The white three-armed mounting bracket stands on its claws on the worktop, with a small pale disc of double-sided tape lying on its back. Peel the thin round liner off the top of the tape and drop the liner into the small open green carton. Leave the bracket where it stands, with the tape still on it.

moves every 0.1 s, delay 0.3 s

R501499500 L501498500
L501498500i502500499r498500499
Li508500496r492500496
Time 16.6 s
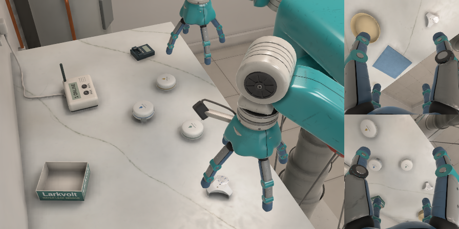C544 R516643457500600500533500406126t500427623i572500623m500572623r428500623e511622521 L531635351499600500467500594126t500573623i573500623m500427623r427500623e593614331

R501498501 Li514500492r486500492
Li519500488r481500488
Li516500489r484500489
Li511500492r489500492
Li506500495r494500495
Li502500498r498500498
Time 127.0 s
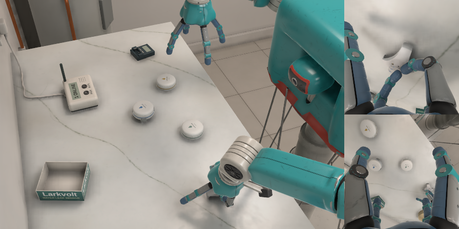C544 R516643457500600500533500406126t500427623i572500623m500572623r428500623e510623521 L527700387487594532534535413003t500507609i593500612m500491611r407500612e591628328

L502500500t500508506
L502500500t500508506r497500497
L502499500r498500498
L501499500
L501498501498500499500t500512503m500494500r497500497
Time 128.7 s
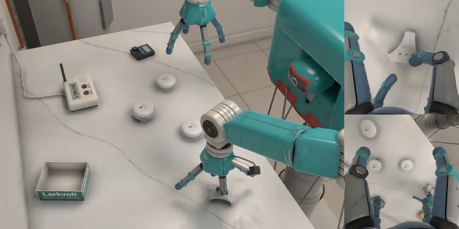C544 R516643457500600500533500406126t500427623i572500623m500572623r428500623e510622521 L526698390501600500511500401032t500524612i592500612m500479611r406500610e576621343

L501498500500555501500
L501499501500554500500e499504500
L501499501500549500500
L501499501501539500500
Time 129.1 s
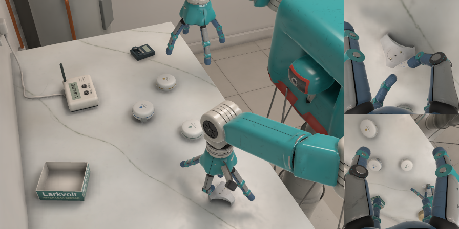C544 R516643457500600500533500406126t500427623i572500623m500572623r428500623e510622521 L527698390501600500437500422030t500522612i592500612m500479611r406500610e577624342

L501498500501522500500
hold
hold
L501499501499485500500m500499500
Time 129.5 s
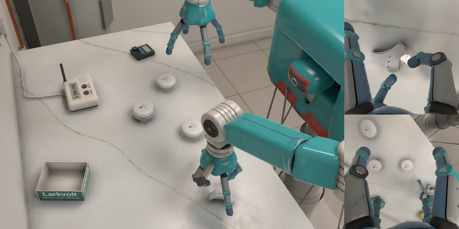C544 R516643457500600500533500406126t500427623i572500623m500572623r428500623e510623521 L527698391500600500402500482030t500522612i592500612m500479611r406500610e577626341

L501499500499470500500
L501498500500465500500
L500498501500467500500
L499499503500475500500
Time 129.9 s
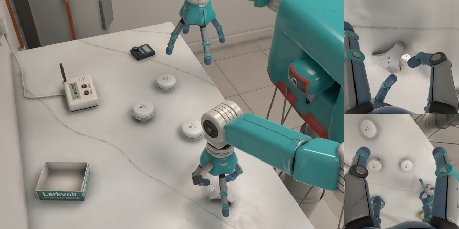C544 R516643457500600500533500406126t500427623i572500623m500572623r428500623e510623521 L527698390500600500402500480031t500522612i592500612m500478611r406500610e577626341

L497501505499484500500e496498505
L496501505499489500500e495496507
L496500505500491501500e495499506
L498503503500495501500
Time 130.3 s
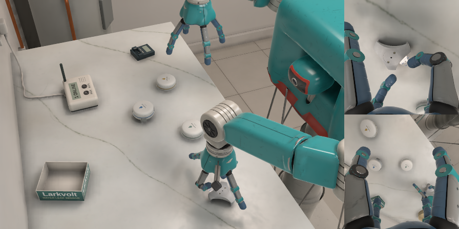C544 R516643457500600500533500406126t500427623i572500623m500572623r428500623e510623521 L526698391501600500421501439031t500522612i592500612m500478611r406500610e576625342

L500508501500498500500
L501510500
L501510500
L501508501
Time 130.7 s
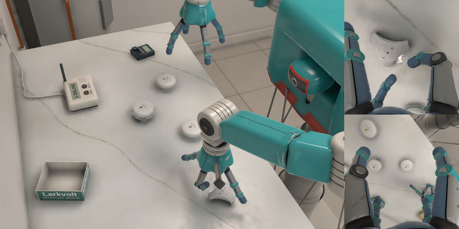C544 R516643457500600500533500406126t500427623i572500623m500572623r428500623e510623521 L525700393500600500430500429031t500522612i592500612m500478611r406500610e574625344

L501507501
L501503500
hold
hold
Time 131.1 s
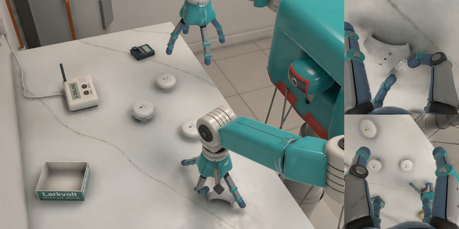C544 R516643457500600500533500406126t500427623i572500623m500572623r428500623e510623521 L525704393500600500430500428031t500522612i592500612m500478611r406500610e573628344

hold
L501500500
L501501500
L501502500
L501501500
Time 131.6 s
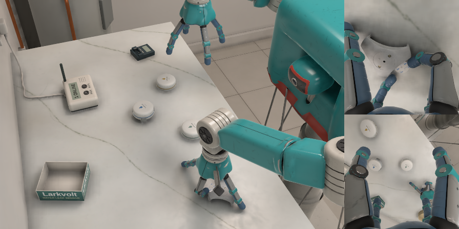C544 R516643457500600500533500406126t500427623i572500623m500572623r428500623e510623521 L525706393500600500430500428031t500522612i592500612m500478611r406500610e573628344

L501501500
Lt500496500m500504500
Lm500505500
Lt500496500
Lt500497500m500504500
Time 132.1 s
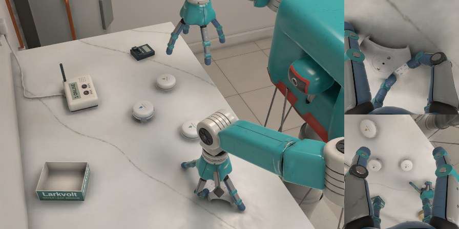C544 R516643457500600500533500406126t500427623i572500623m500572623r428500623e510623521 L524706392500600500430500428031t500522611i592500612m500478611r406500610e573629344

Lt500501500m500501500
Lt500500499i502500498m500503499r500500499
Li501500500r501500501
Lt500499500i499500500r502500502
L501499500i499500501r502500502
L501497500t500498500i497500502r503500502
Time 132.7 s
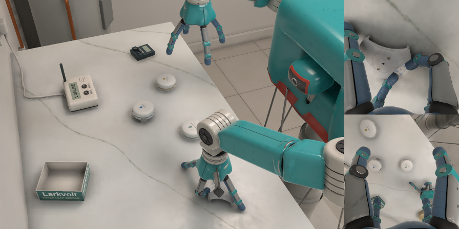C544 R516643457500600500533500406126t500427623i572500623m500572623r428500623e510623521 L525707392500600500430500428022t500518610i593500612m500483610r406500610e573629344

L501494500i495500504
L501491500500498500500i497500502r503500502
L502486500500497500500t500498499i497500502m500503499r504500503
L502483499500497500500r505500503
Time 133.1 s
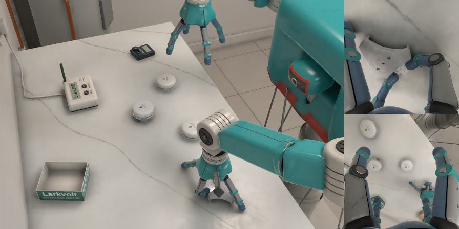C544 R516643457500600500533500406126t500427623i572500623m500572623r428500623e510623521 L524706392500600500430500428021t500518611i592500612m500483611r407500611e573629344

L504483497500497500500i498500502r504500503
L506485494500497500500
L508489491500497500500
L510494490500496500500i502500498
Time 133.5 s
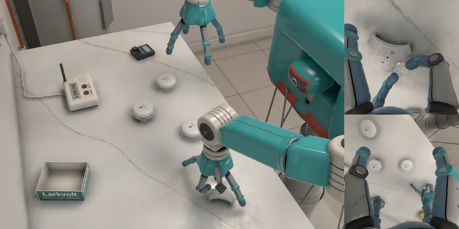C544 R516643457500600500533500406126t500427623i572500623m500572623r428500623e511623521 L525702392500600500433500426021t500518611i588500615m500483611r411500614e574626343

L509500491500496500500
L507503492500497500500
L506503494500498500500
L504502496500498500500
